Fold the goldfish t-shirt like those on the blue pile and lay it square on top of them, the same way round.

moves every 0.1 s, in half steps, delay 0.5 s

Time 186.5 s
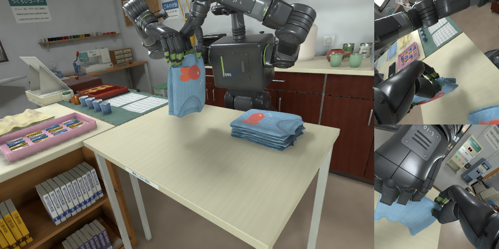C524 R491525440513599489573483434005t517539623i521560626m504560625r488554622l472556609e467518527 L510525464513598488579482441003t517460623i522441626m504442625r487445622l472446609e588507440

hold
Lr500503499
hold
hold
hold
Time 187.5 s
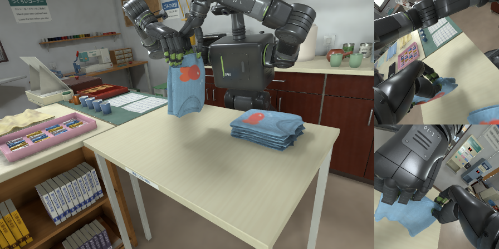C524 R491525441513599489573483434005t517539623i521560626m504560625r488554622l472556609e467518527 L510525464513598488579482441003t516460623i520441626m504442625r487446622l472446609e588507440

hold
hold
B499502500
B497509500
B494519500
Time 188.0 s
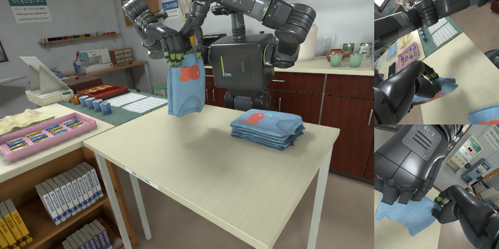C524 R491525441513599489573483434005t517539623i521560626m504560625r488554622l472556609e467518527 L509526464513598488579482441003t516460623i520441626m504442625r487446622l472446609e588507440

L509496500 B490530500
B487539500
Ll500501500 B484547500
B482555500
B480560500
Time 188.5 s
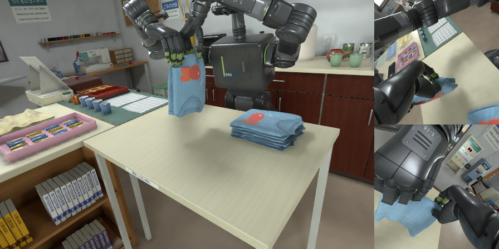C524 R492526440513598489573482434005t517539623i521560626m504560625r488554622l472556609e468518527 L511526464514598488578482441003t516460623i520441626m504442625r487446622l472446609e589507439

Li500515495 B479563500
B479563500
L501498502 B479563499
B479562499
Lt501480492 B481556500
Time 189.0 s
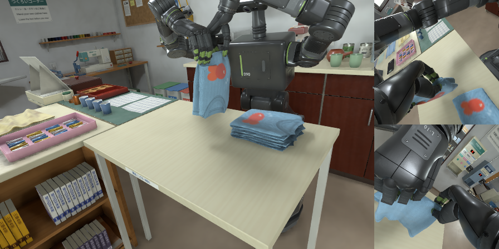C524 R517525431513598489573483434005t517539623i521560626m504560625r488554622l472556609e490518519 L535525454514598488579482441003t516460623i520441626m504442625r487446622l472447609e611507431

B483551500
B486543500
Lm501507497 B489534500
Li499515494 B492524500
B496513500
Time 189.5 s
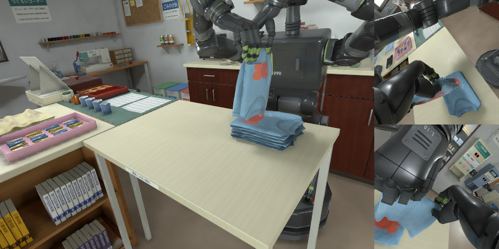C524 R550525418513599489573483434005t517539623i521560626m504560625r488554622l472556609e523518506 L569525441513598488578482441003t516460623i521442626m504442625r487446622l472447609e643507418

hold
hold
hold
hold
hold
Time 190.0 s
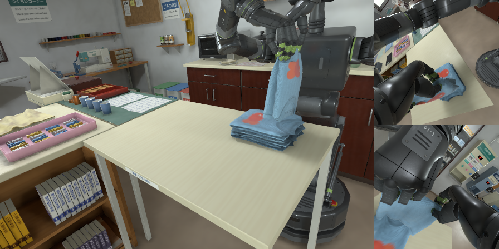C524 R569525411513599489573483434005t517539623i521560626m504560625r488554622l472556609e544518498 L587525434513598488579482441003t516460624i521442626m504443625r487446622l472447609e664507411

hold
hold
hold
hold
hold
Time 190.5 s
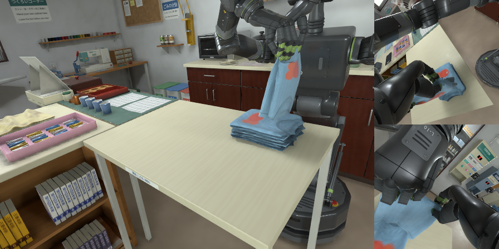C524 R569525411513598489573483434005t517539623i521560626m504560625r488554622l472556609e545518498 L587525434514598488578482441003t516460624i521442626m504443625r487446622l472447609e665507410

hold
hold
hold
hold
hold
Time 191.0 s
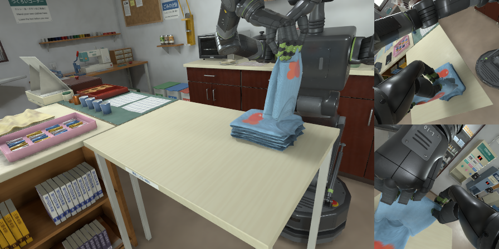C524 R569525411513599489573483434005t517539623i521560626m504560625r488554622l472556609e545518498 L587525434513598488578482441003t516460624i521442626m504443625r487446622l472447609e666507410

hold
hold
hold
hold
hold
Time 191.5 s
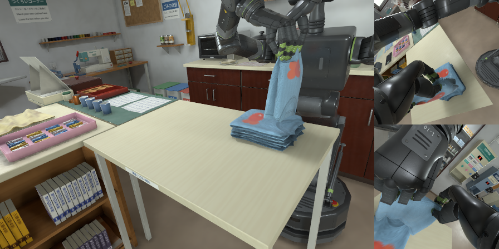C524 R569525411513599489573483434005t517539623i521560626m504560625r488554622l472556609e545518498 L587525434513598488578482441003t516460624i521442626m504443625r487446622l472447609e666507410

hold
hold
hold
hold
hold
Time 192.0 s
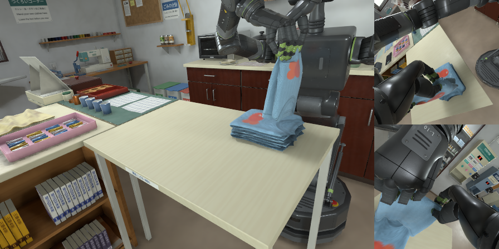C524 R569525411513599489573483434005t517539623i521560626m504560625r488554622l472556609e545518498 L587525434513598488578482441003t516460624i521442626m504443625r487446622l472447609e666507410

R511498495 L511498495
R522498486 L523500487
R531502477 L532504479
R536506473 L537508474
R535510471 L538510472
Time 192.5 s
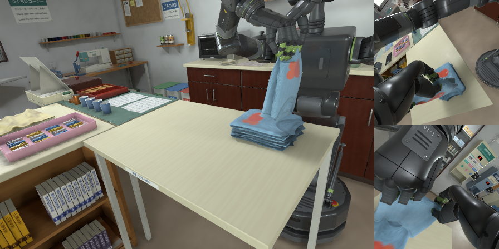C524 R569525411513599489573483434005t517539623i521560626m504560625r488554622l472556609e545518498 L587525434513598488578482441003t516460624i521442626m504443625r487446622l472447609e666507410

R531512472 L536512473
R529516478 L532514474
R528518480 L529518478e531512490
R527522481 L527522481
R526524484 L524522485
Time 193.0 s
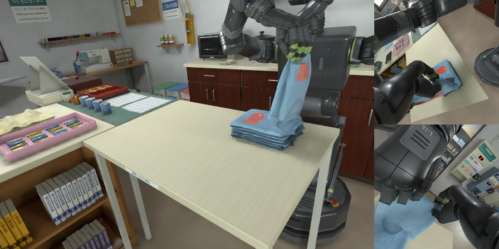C524 R575527405513599489573483434005t517539623i521560626m504560625r488554622l472556609e549518494 L594527429513598488578482441003t516460624i521442626m504443625r487446622l472447609e671509407

R519522489 L518522487
R513518494 L510516493
R503516503 L501516502
R493516510497500499500 L493516510499500498500
R483518516497500497500e472514515 L486516517497500497500
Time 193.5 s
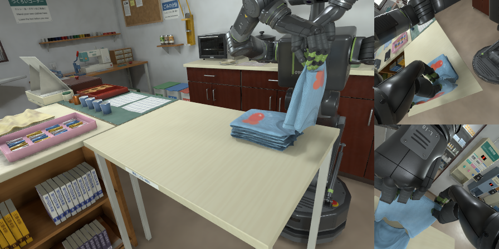C524 R583532399513599489573483434005t517539623i521560626m504560625r488554622l472556609e555520488 L602532422513598488578482441003t516460624i521442626m504443625r487446622l472447609e680514404

R477516522498500496500 L480516523497500497500
R472510526498500496500 L474512525497500497500
R472506526497500497500 L470506527498500496500
R469504528497500497500 L469502528498498496500
R469504529498500496500 L469504528497500497500e465490509
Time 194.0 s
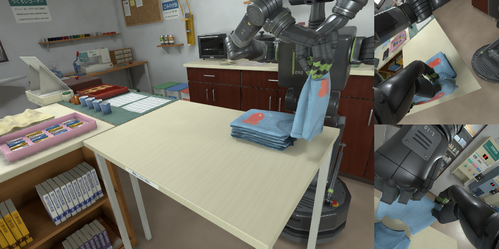C524 R585538398513598488573482434005t517539623i521560626m504560625r488554622l472556609e554523488 L603538421514598488578482441003t516460624i521442626m504443625r487446622l472447609e683517403

R469506529498500496500 L469506528497500497500e467488510
R470508527498500496500 L470508527497500497500
R470510527497500497500 L472510526
R472516526497500497500 L474514525497500499500
R471518524497500497500 L474516525497500497500
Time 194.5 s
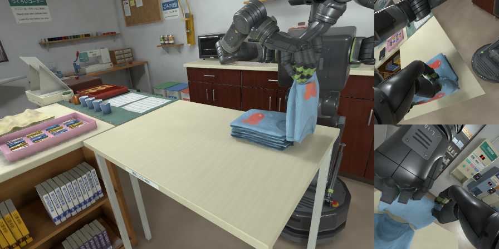C524 R577540404516598486572479435005t517539623i521560626m504560625r488554622l472556609e545527494 L596540427517598486578478441003t516460624i521442626m504443625r487446622l472447609e675516404

R473518523498500496500 L474516525
R473516523498500496500 L472518526498500496500
R475514522498498496500e484514523 L474520525497500497500
R474518521497500497500 L476520524497500497500
R474520521497500497500 L480520523
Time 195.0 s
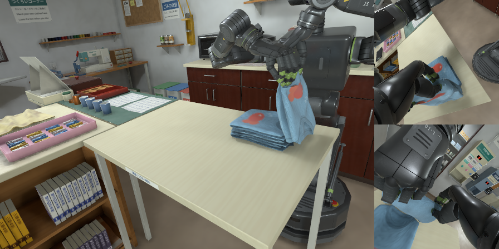C524 R569544410519597483572475435005t517539623i521560626m504560625r488554622l472556609e537533502 L588544433519597483577474442003t516460624i521442626m504443625r487446622l472447609e667515406

R476520520 L480522523499500498500e476498511
R479520521498500496500 L479522521497500497500e471500513
R480522520498500496500 L477520522497500497500e467502515
R478526519498500496500 L476522520497500497500
R480520518497500497500 L478522519
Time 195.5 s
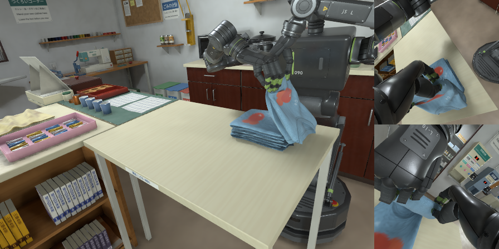C524 R561550416522596481571471436005t517539623i521560626m504560625r488554622l472556609e531539510 L580550440523596481576470442003t516461624i521442626m504443625r487446622l472447609e657515410

R480524520497500497500 L480524520497500497500
R478522519497500497500 L480522520
R476524520498500496500 L480524520497500497500
R479526521498500496500 L480526520498500496500
R480526520497500497500 L480526518498500496500
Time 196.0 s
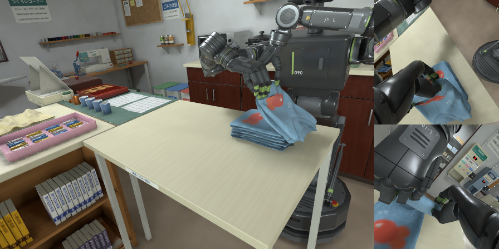C524 R556556420525595479570468436005t517539623i521560626m504560625r488554622l472556609e529543515 L575556444525594479575467443003t516461624i521442626m504443625r487446622l472447609e651515412

R481524517497500497500 L482524519497500497500
R483524516497500497500 L482524519497500497500
R484526518498500496500e496514520 L484526518497500497500
R485524516498500496500 L483524516497500497500
R488520512498500496500 L486518513
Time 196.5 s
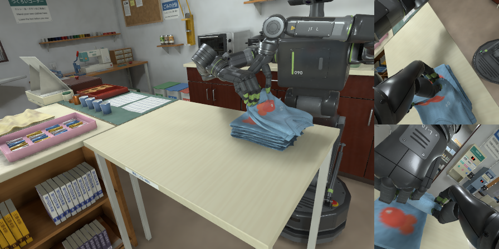C524 R550563425527593477569464437005t517540622i521560626m504560625r488554622l472556609e526550521 L569563449528593477574463444003t516461624i521442626m504443625r487446622l472447609e643518416

R493514508 L493514508
R497506503 L499506503500500500500
L503500501
hold
hold
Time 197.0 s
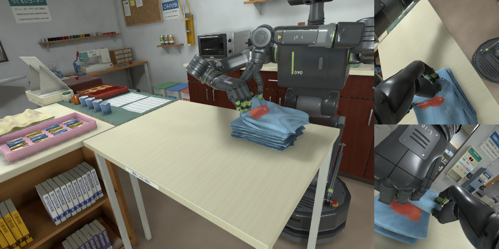C524 R545569430530592474568460438005t517540622i521560626m504560625r488554622l472556609e525554527 L563570454531591474573459445003t516461624i521442626m504443625r487446622l472447609e636520421

hold
hold
R505496498 L504498500
hold
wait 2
R499500503497500499500 L501500502
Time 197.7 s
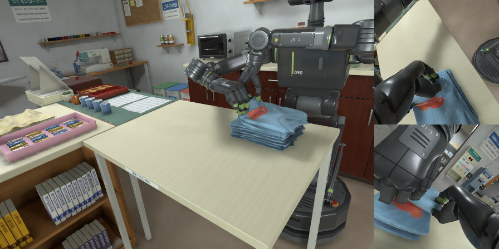C524 R544571430531592474568460438005t517540622i521560626m504560625r488554622l472556609e525556528 L562571454532591474573459445003t516461624i521442626m504443625r487446622l472447609e635522422

R496502506 L497502503497500499500
R493506508 L494506507
R492508510499500498500 L493506510497500499500
R492510510498500496500 L492508512499500498500
R492508510 L492508512498500496500e484496518
R492508512497500499500 L491508513e482496519
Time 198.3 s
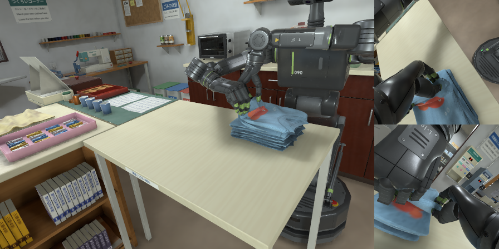C524 R544571430531591473568459439005t517540622i521560626m504560625r488554622l472556609e525556528 L562571454532591474573459445003t516461624i521442626m504443625r487446622l472447609e634522422

R492508512497500499500 L490506511497498499500e483504516
R494510511497498497500 L492508512497498499500e482508515
R492506512 L494506511497498499500
R492508512 L495508513497498499500
R494504511497500499500 L497506512497500499500
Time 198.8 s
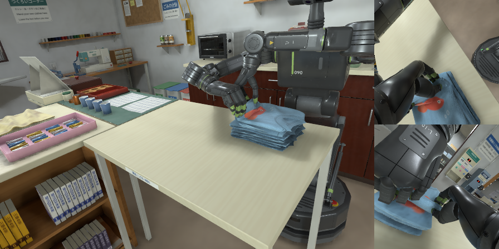C524 R541574433533590473567457439005t517540622i521560626m504560625r488554622l472556609e524558530 L560574457534590472572456446003t516461624i521442626m504443625r487446622l472447609e631522425

R498504510 L498504510497500499500
R499502507499498498500 L499502507
hold
R503500501
hold
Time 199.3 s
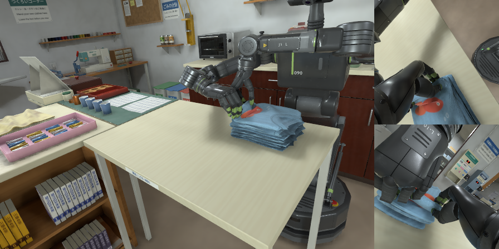C524 R539576436535589471567455441005t517540622i521560626m504560625r488554622l472556609e524560533 L557576460535589471572454448003t516461624i521442626m504443625r487446622l472447609e628522429

hold
hold
hold
R507488497501500502500 L507488497
R514478492502500504500 L512476492501498502500
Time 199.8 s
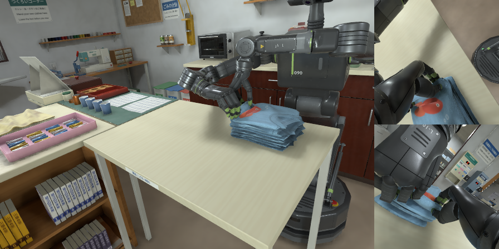C524 R538577437536588470567453442005t517540622i521560626m504560625r488554622l472556609e524562534 L557577461536588470572453448003t516461624i521442626m504443625r487446622l472447609e626523430

R521464484502500505500 L518462487502498505500
R526456479502498505500e501468478 L521454484503498507500
R528454479502498505500 L524450480504498505500
R528456479504500505500 L527452481504498505500
R529458478505500506500 L529456482504500505500
R529456476503500507500 L532456479504500505500
R531456477502500505500 L534458478504500505500e536482477
